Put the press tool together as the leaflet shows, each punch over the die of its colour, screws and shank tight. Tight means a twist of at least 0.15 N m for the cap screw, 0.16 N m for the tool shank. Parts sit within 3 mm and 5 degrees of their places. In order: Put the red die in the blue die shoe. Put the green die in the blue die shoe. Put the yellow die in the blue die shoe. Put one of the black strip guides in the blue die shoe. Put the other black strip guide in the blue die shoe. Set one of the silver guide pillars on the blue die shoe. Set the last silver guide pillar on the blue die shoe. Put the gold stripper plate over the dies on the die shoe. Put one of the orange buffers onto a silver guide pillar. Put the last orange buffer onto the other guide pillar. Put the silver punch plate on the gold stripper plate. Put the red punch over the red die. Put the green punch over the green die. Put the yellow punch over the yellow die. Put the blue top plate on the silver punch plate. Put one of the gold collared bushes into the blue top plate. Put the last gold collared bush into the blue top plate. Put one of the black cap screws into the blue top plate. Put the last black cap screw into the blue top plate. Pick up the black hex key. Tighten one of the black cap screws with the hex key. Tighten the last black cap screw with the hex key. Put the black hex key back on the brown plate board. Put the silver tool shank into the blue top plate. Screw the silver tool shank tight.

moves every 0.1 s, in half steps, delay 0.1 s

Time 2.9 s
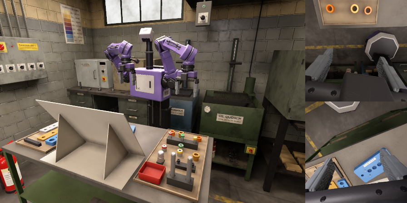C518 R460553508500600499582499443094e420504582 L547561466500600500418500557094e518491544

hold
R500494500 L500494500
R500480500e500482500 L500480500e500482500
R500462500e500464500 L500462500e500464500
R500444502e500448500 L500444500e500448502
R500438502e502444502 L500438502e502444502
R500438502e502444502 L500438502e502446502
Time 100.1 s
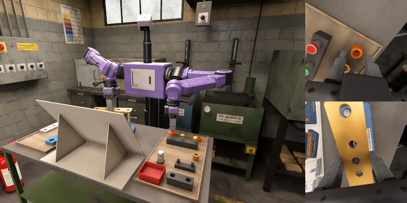C518 R446579458500600500507500600056e401509527 L528603450500600500507500600040e604540484

hold
hold
hold
R500494504
hold
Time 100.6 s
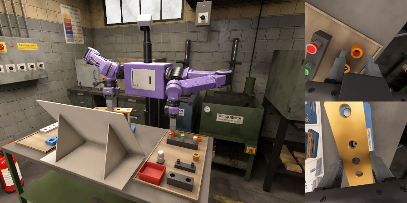C518 R446579458500600500507500600056e401509527 L528603450500600500507500600040e604540484

hold
hold
R500500500500502500500
R500508500
R502516500
R502520502
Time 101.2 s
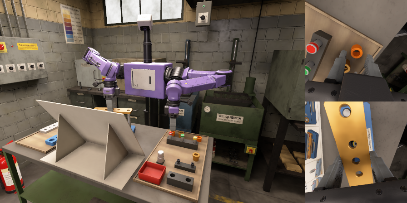C518 R446580458500600500508500600056e401510527 L528603450500600500507500600040e604540484

R502528502
R500538502e498516492
R500552502e498520490
R500562502e498526488
R500568502e498532486
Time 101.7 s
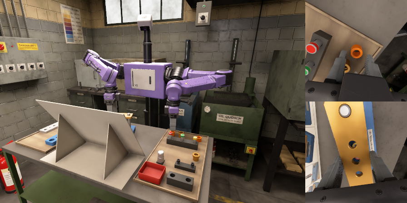C518 R446588457500600500508500600056e400513525 L528603450500600500507500600040e604540484

R500568502e498532486
R500556502e500526488
R500540502e500518492
R500520502e500512496
Re500504498
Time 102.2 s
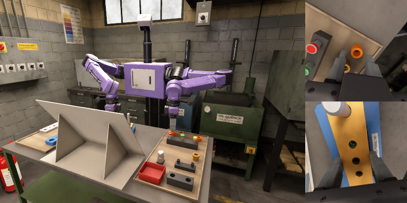C518 R446603457500600500508500600056e400520522 L528603450500600500507500600040e604540484

hold
hold
hold
R500502502500500500510 L500518502
R498500502500500500507 L500538502
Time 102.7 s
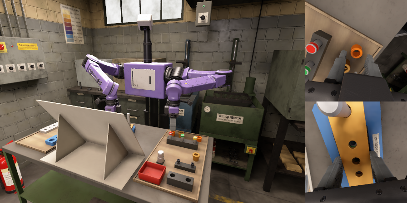C518 R446604457501600500508500600056e400521522 L528603450500600500507500600040e604540484

R494486502 L500550502
R480470499 L500546502
R450462498500496500500 L500530500
R416464499500490500500 L500514502500502500460
R392474504500476500500
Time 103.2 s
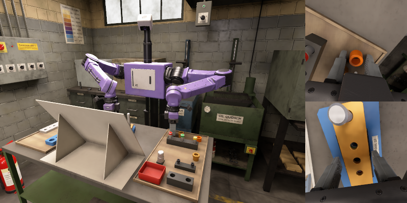C518 R443600457501600500508500600063e398519524 L528611450500600500507500600040e603539483

R384482506500464500500
R388490508500454500500
R394494510500452500503
R398496512500452502500
R397498516500452502500
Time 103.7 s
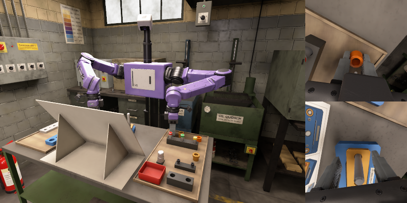C518 R420596458501600499482501598066e388517532 L528612450500600500508500600027e603540483

R397498520500452502500
R397500522500452500500
R399502525502452500500
R401504527502452500500
R401504531502452500500
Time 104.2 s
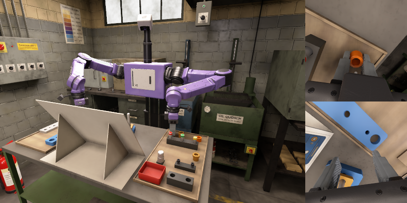C518 R398596462501600499449501586066e380518541 L528612450500600500508500600027e603540483

R401506533500452500500
R403508537500452500500
R405510539500452500500
R404512543500452500500
R402514547500452500500
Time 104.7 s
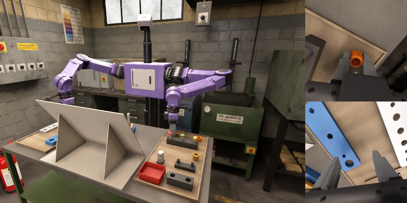C518 R377597469501600500422501563066e373520550 L528612450500600500508500600027e603540483

R400520551500460500500
R402526553500470500500
R420532545500484500500
R447532534
R473522517
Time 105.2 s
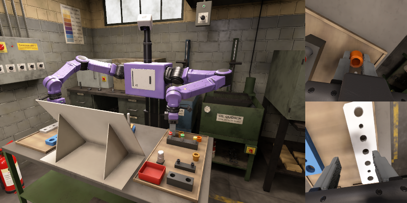C518 R357602480501600500408501540066e368523559 L528612450500600500508500600027e603540483

hold
hold
R500500500
hold
hold
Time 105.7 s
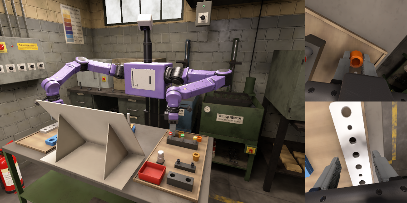C518 R353605482501600500408501539066e368525561 L528612450500600500508500600027e603540483

hold
hold
R502500498
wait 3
L500482500
L496460500
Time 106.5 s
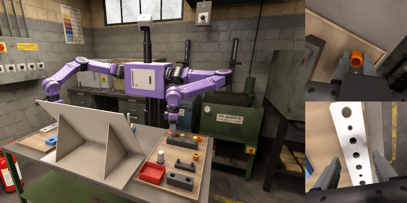C518 R354605481501600500408501539066e368525560 L528612450500600500508500600027e603540483

L480432501
L460416505
L432410506
L410416509
L392426508e410400443
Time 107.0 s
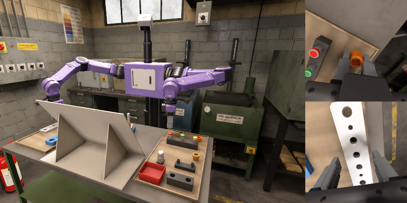C518 R354605481501600500408501539066e368525560 L523599451500600500508500600027e600533480

L384434510e398406448
L380444512e390418454
L376450512e385426462
L373456514e381440468
L372458512e379450476
